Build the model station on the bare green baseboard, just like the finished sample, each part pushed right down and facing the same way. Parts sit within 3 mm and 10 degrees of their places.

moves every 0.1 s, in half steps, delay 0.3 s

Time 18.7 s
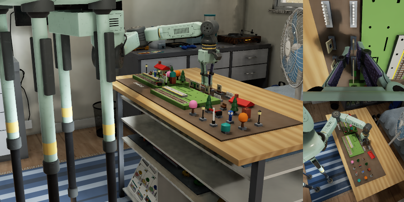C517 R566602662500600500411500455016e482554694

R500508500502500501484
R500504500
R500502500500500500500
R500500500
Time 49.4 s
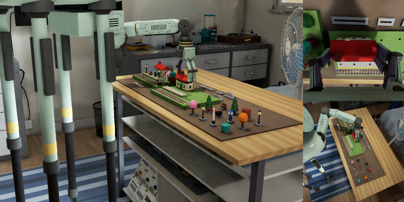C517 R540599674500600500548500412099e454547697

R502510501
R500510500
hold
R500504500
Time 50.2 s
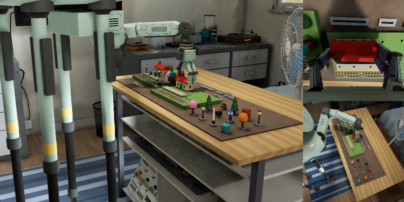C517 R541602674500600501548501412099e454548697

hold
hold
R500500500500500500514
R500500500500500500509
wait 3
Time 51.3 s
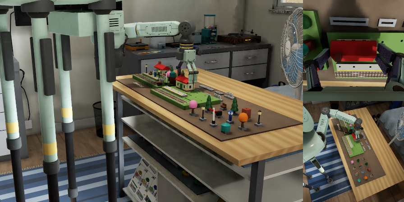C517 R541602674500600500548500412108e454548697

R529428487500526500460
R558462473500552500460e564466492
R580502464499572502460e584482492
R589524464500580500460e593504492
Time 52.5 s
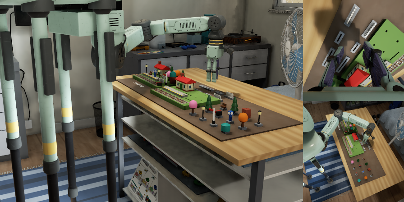C517 R575596659499600500445500417044e491546690

R528514489502526496500
hold
hold
hold
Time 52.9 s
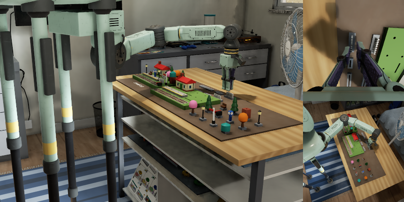C517 R590604652499600500413499451015e506551684

R499512502
R497524501
R497524501
R497518501
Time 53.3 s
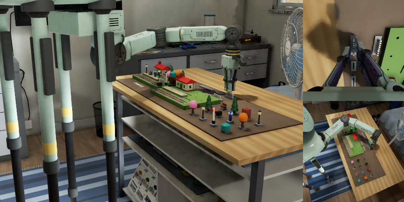C517 R591605651500600500411500455015e507551683

R499512502
R499510502500500500485
hold
R500502500
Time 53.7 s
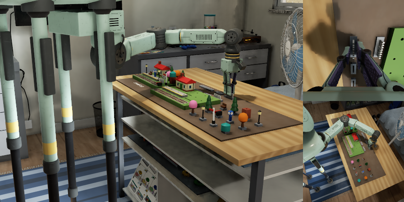C517 R591609652500600500411500454015e506553684

hold
hold
hold
R500496500
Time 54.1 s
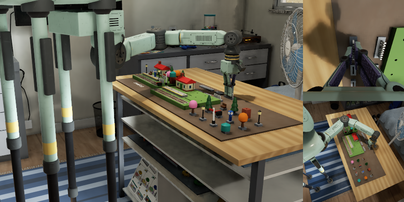C517 R590611652500600500411500454004e506554684

R500480500
R496460500
R469452500
R437454500499498502500
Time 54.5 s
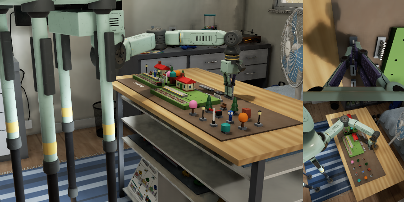C517 R590611652500600500411500454003e506554684

R405466498
R384482496499498502500
R370496496499498502500e398506539
R373502495
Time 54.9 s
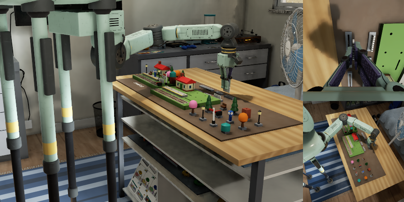C517 R584602652501600501411501454003e501549687

R382510495498498504500
R401512493
R431520495499498502500
R459524498
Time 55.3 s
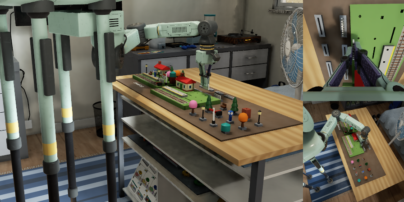C517 R559600651501600501412501453003e480549695

R482520500
R494512499
hold
R500502500
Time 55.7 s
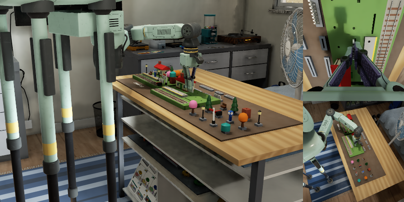C517 R544603650501600500412501452003e467551697

hold
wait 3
R501504498
R501510498
R501514498
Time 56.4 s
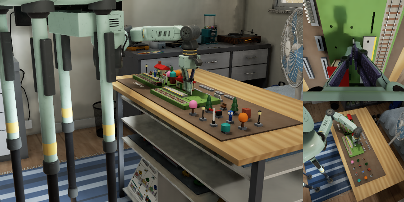C517 R543605650500600500412500452003e466552697

R500512500
R500512500
R501512503
hold
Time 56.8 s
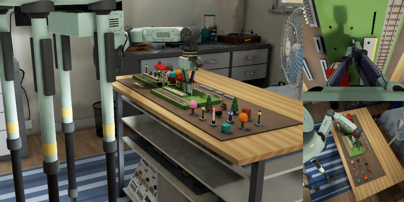C517 R543607650500600500412500452003e466553697

hold
R500500500
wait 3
R500500500500500500514
R500500500500500500504
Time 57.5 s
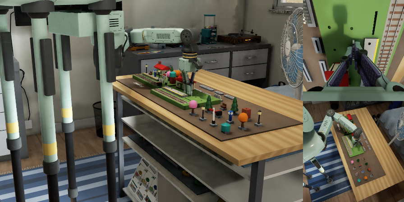C517 R543608650500600500412500452003e466554697

R500498500
R501480498
R504460497
R521448495
R545450491
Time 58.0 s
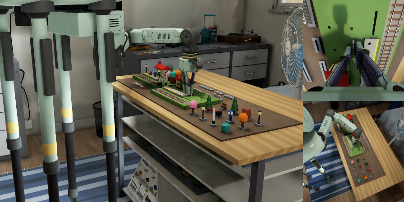C517 R543608650500600500412500452010e466554697

R581474484499502502500
R609498478500504500500
R613522478500504500500
R601534481
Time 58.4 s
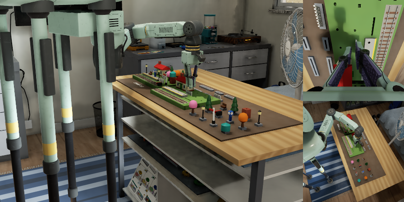C517 R547599649500600500412500452010e471549696

R573538487501502498500
R542534492
R517522497
hold
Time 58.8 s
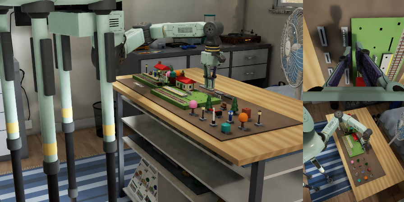C517 R569601645499600500411499454010e492548691

hold
hold
R502510501
R502520501
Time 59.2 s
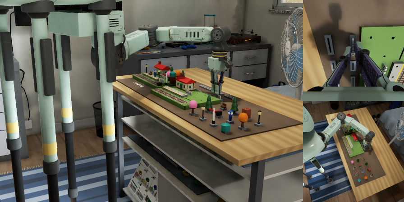C517 R575606644500600500411500454010e497550689

R502522501
R501516498
R501510498
R500508500500500500490
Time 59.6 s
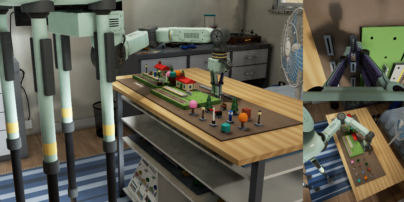C517 R575609644500600500411500454010e497552689

hold
hold
hold
hold
